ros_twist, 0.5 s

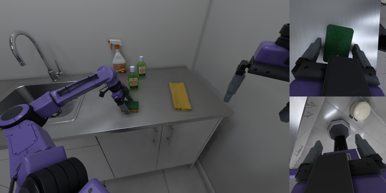R 422 -41 300, 0 0 -100, 0 -100 0, 94. L 464 400 23, 21 -36 -91, -87 -50 0, 88. Camera 120 50 478, 64 45 -63, 58 -82 0

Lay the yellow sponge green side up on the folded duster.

right_twist: {linear: {x: 0.000, y: 0.000, z: 0.000}, angular: {x: 0.00, y: 0.00, z: 0.00}}
right_gripper: {position: 0.094}
left_twist: {linear: {x: 0.000, y: 0.001, z: 0.000}, angular: {x: 0.00, y: 0.00, z: 0.00}}
left_gripper: {position: 0.075}
